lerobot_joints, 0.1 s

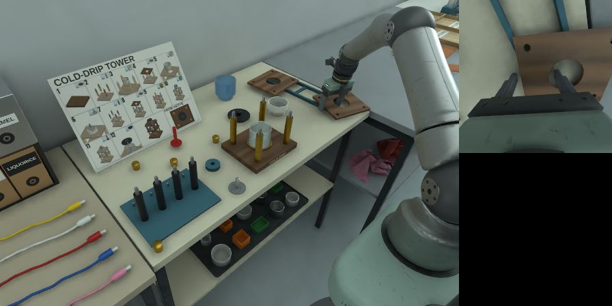R joints 40 59 -2 69 9 48 -32, 558 -425 20, 12 1 -99, -25 -97 -4, 77. Torso joints 519. Base. Camera 30 561 690, 57 -49 -66, -65 -76 1
{"j1.pos": 39.8, "j2.pos": 58.8, "j3.pos": -2.0, "j4.pos": 69.2, "j5.pos": 8.7, "j6.pos": 47.5, "j7.pos": -31.6, "grip.pos": 70, "t1.pos": 519.5, "forward.pos": 0.0, "left.pos": 0.0, "turn_left.pos": 0.0}

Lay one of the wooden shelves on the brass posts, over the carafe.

{"j1.pos": 39.8, "j2.pos": 58.8, "j3.pos": -2.0, "j4.pos": 69.2, "j5.pos": 8.7, "j6.pos": 47.5, "j7.pos": -31.6, "grip.pos": 41, "t1.pos": 519.5, "forward.pos": 0.0, "left.pos": 0.0, "turn_left.pos": 0.0}
